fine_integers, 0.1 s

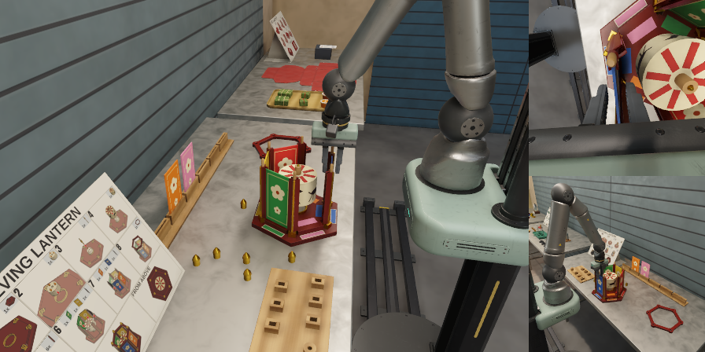R 339 24 991, 0 0 -100, 100 4 0, 22. Base. Camera 323 952 1514, 18 -84 -52, -98 -20 0
33860,2434,99119,-21800,-22578,28,2206,0,0,0

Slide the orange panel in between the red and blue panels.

34468,2367,101632,-21805,-22587,13,2206,3,-27,0
